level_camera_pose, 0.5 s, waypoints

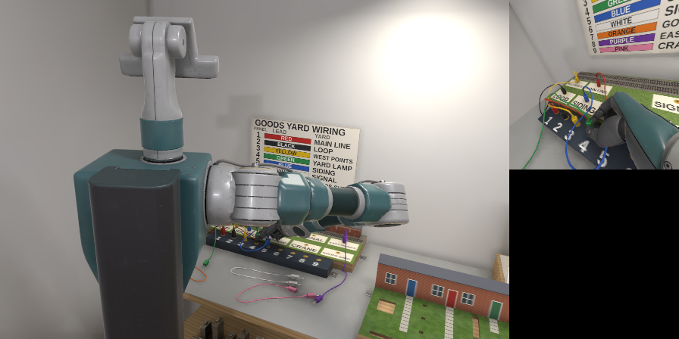R 30 616 1199, -73 66 16, 21 0 98, 0, tips 16 38 124, 16 59 126, 7 45 62, -10 43 56, -22 42 51. Camera 675, 1 30 95, 100 -2 0
R508654550427566516521500598000t500500500i500500500m500500500r500500500l500500500

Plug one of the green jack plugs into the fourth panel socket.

R508654550427566515521500598001t502523491i504478491l501499500
